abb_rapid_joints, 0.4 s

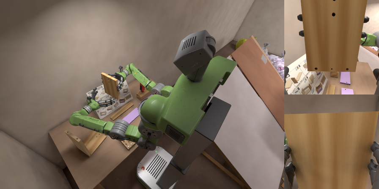R joints -1 19 33 57 132 -115 58, 565 65 471, -11 99 4, 99 11 0, 126, tips 18 -76 145, 18 75 145, -18 75 145, -18 -76 145. L joints 23 2 71 17 141 -135 51, 559 136 411, 11 -99 1, -99 -11 0, 126, tips 18 88 138, 18 -88 138, -18 -88 138, -18 88 137. Torso joints 838. Base. Camera -72 484 1158, 42 -53 -74, -76 -65 3
T_ROB_R: MoveAbsJ [-1.4,19.3,33.4,57.2,132.2,-115.4,58.5], vmax, fine, tool0;
T_ROB_R: g_MoveTo 126.1;
T_ROB_R: Set_thumb [18.3,-76.0,144.7];
T_ROB_R: Set_index [18.4,74.7,145.1];
T_ROB_R: Set_middle [-18.4,75.2,145.4];
T_ROB_R: Set_ring [-18.4,-75.8,145.1];
T_ROB_L: MoveAbsJ [22.7,2.4,71.1,17.2,140.9,-134.8,51.0], vmax, fine, tool0;
T_ROB_L: g_MoveTo 126.1;
T_ROB_L: Set_thumb [18.2,88.0,137.6];
T_ROB_L: Set_index [18.4,-87.8,137.7];
T_ROB_L: Set_middle [-18.4,-88.1,137.8];
T_ROB_L: Set_ring [-18.4,87.6,137.4];
Set_torso [838.4];
Set_base [0.0,0.0,0.0];

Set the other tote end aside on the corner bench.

T_ROB_R: MoveAbsJ [-1.4,19.3,33.5,57.3,132.3,-115.4,58.5], vmax, fine, tool0;
T_ROB_R: g_MoveTo 119.6;
T_ROB_R: Set_thumb [18.4,-51.8,150.3];
T_ROB_R: Set_index [18.4,32.0,151.9];
T_ROB_R: Set_middle [-18.4,30.1,152.2];
T_ROB_R: Set_ring [-18.4,-29.2,152.0];
T_ROB_L: MoveAbsJ [23.7,3.6,70.5,16.3,142.3,-136.9,52.2], vmax, fine, tool0;
T_ROB_L: Set_thumb [18.2,87.9,137.6];
T_ROB_L: Set_index [18.4,-88.5,137.3];
T_ROB_L: Set_middle [-18.4,-88.1,137.5];
T_ROB_L: Set_ring [-18.4,88.1,137.2];
Set_base [0.1,0.1,0.0];
